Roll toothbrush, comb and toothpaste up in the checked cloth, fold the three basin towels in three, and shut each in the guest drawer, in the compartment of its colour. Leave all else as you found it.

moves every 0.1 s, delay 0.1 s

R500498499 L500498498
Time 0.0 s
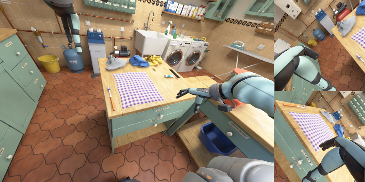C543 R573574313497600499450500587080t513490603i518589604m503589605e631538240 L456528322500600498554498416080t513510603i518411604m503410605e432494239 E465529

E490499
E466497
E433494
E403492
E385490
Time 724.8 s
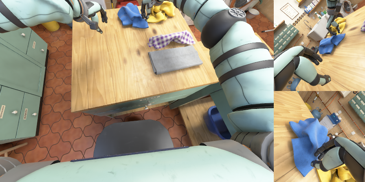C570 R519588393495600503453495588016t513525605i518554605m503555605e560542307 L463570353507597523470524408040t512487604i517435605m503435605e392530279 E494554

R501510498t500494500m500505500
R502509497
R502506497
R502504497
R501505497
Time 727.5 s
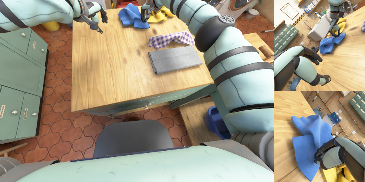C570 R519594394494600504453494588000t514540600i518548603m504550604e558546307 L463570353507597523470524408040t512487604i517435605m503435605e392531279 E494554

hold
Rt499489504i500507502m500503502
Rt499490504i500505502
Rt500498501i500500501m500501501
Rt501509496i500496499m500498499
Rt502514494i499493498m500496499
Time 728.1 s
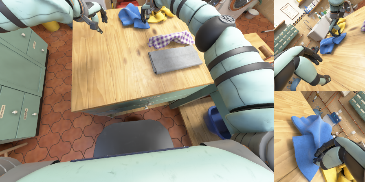C570 R519594394494600504453494588001t513535603i518549604m504549604e558546307 L463569353507597524470525408040t512487604i517435605m503435605e392531280 E494554

hold
Rt501507497
Rt502507497i500494498
Rt500490504i501505502m500502502
Rt500494504i501506502m500498502
hold
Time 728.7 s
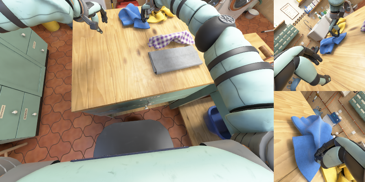C570 R519594394494600504453494588000t513541601i518548603m503547604e558546307 L463570353507597524470525408040t512487604i517435605m503435605e392531280 E494554

Rt500499502i500505502m500496501
Rt500501502m500495500
Rt500501501m500494500
Rt500502500m500493499
Rt500504499i500500501m500495498
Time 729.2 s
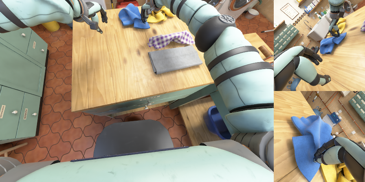C570 R519593394494600504453494588000t513539605i518549604m503544607e558546307 L463570353507597524470525408040t512487604i517435605m503435605e392531280 E494554

Rt501512496i500495499m501493496
Rt502519492i500491497m501492495
Rt502518492i499490497m501492496
hold
Ri499491497
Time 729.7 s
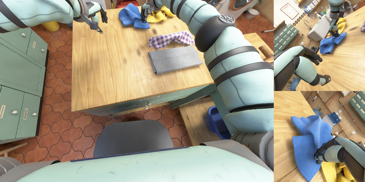C570 R519594394494600504453494588000t513546603i518548604m504539604e558546307 L463570353507597523470524408040t512487604i517435605m503435605e392531280 E494554

R502504495
R501504490
R501504485
R502503483
R501503483
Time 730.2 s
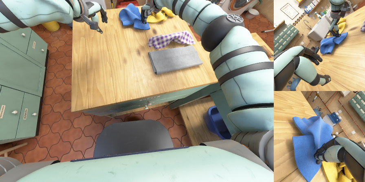C570 R519593391494600504453494588000t513546602i518547604m504538604e564545307 L463570353507597523470524408040t512487604i517435605m503435605e392531279 E494554

R500504482498500499500
R500504482e511495499
R499504481498500499500
R499505481497500499500
R499504481497499499500
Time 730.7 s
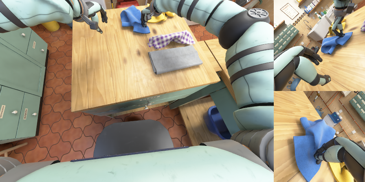C570 R518593383495600503454495588000t513547602i518547604m504538604e574541306 L463569353507597523470524408040t512487604i517435605m503435605e392531279 E494554

R499504481497499498500
R499504481
R499502484498500499500t502511495m500496498
R500498490t501502498i499495499m500501499
R501494495t500490501i500498500m500506500
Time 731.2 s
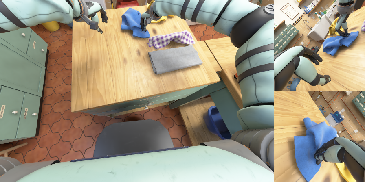C570 R517593374497600500454498589000t513547602i518547604m504538604e579538304 L463569353507597523470524408040t512487604i517435605m503435605e392531280 E494554

R501491497t500485502i500501501m500510501
R501489497t500487502i500498500m500508501
R502489498t499485502i500505501m500511502
R502489499t500492501i500503500m500505501
R502489499t500490500i500508500m500509500
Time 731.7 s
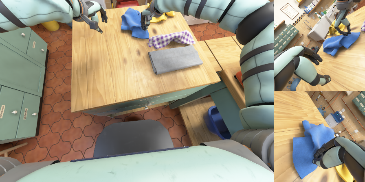C570 R518589373497600499453499588002t513533604i518548605m504547605e581536303 L463569353507597523470524408040t512487604i517435605m503435605e392530279 E494554

R501490499t500496500i500503500m500503500
R500491499t500492500i500507500m500507500
R501493499t500489500i500511500m500511500
R501496499t500488500i500512500m500512500
hold
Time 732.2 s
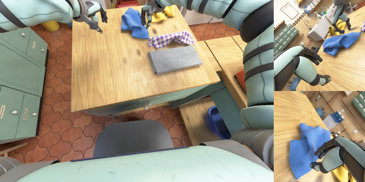C570 R518584373497600499453499588023t513522604i518557605m504557605e581534303 L463569353507597523470524408040t512487604i517435605m503435605e392530279 E494554

Ri500504500
Rm500501500
hold
hold
R500499499
hold
R500499499
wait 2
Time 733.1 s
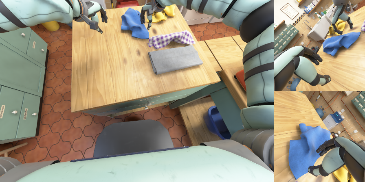C570 R518584373497600499453499588040t513513604i518566605m504566605e581534303 L463569353507597523470524408040t512487604i517435605m503435605e392530279 E494554

R499502496500496500500t500502500i500499500m500499500
R498505493500491500500t500507500i500496500m500498500
R498507493500490500500t500501500i500499500m500499500
R498508494500491500500t501508499i500495499m500497499
R499513495500494500500t500499500i500499500m500498500
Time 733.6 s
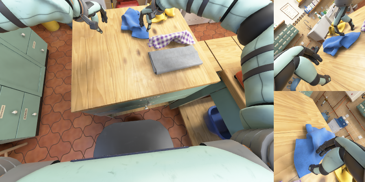C570 R517587372497600499443499582035t513517604i518564605m504564605e581536303 L463569353507597523470524408040t512487604i517435605m503435605e392530279 E494554

R500516497
R501512499
R500508499
R500509498
R501510497
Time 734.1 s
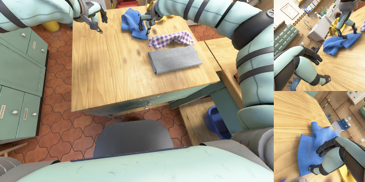C570 R517593372496600500440498580033t513516604i518562605m504562605e582540304 L463569353507597524470525408040t512487604i517435605m503435605e392531280 E494554

Ri500501501
hold
hold
Ri501500501
R501506498501500500500
R502501497506500505500e511501496
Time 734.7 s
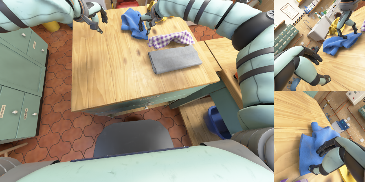C570 R517593372495600501440496580034t513516604i517563605m503562605e582541304 L463570354507597524470524408040t512487604i517435605m503435605e392531280 E494554

R503500496506500506500m500501501
R502502496503500502500
R501504497
R500505498
R500506498
